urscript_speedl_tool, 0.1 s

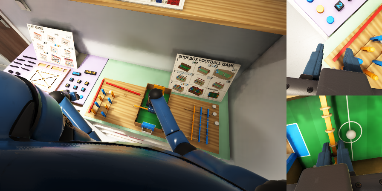R 66 835 336, 0 100 0, 29 0 96, 15. L -433 714 371, -17 87 47, 94 0 35, 40. Base. Camera 909, 0 88 48, 100 0 0

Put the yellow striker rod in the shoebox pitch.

speedl(in_tool([0.000, 0.000, 0.000, 0.00, 0.00, 0.00]), a=5) # right
rq_move(169) # right
speedl(in_tool([0.000, 0.000, 0.000, 0.00, 0.00, 0.00]), a=5) # left
rq_move(146) # left
set_base([0.000, 0.000, 0.00])
